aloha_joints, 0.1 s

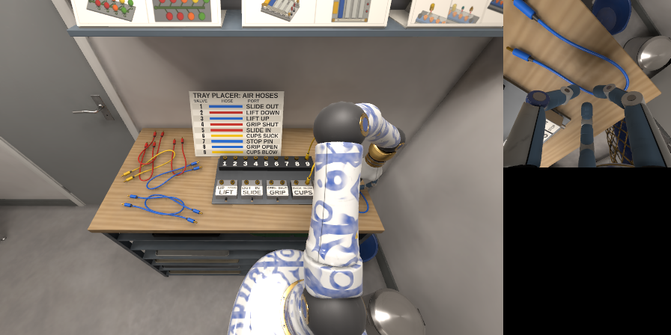R joints -3 47 -50 98 45 55 103, 476 -260 75, 3 0 -100, -98 -21 -3, 22, tips 0 -20 146, 16 9 146, -16 9 146. Torso joints 593. Base. Head 0 50. Camera 18 151 733, 64 0 -77, 0 -100 0
[-0.044, 0.817, -0.876, 1.718, 0.779, 0.961, 1.793, 0.16, 0.000, -0.020, 0.146, 0.016, 0.009, 0.146, -0.016, 0.009, 0.146, 0.593, 0.000, 0.000, 0.000, 0.000, 0.873]

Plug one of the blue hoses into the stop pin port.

[-0.067, 0.858, -0.870, 1.598, 0.771, 1.025, 1.894, 0.21, 0.000, -0.023, 0.146, 0.019, 0.011, 0.146, -0.019, 0.011, 0.146, 0.593, 0.000, 0.000, 0.000, 0.000, 0.873]
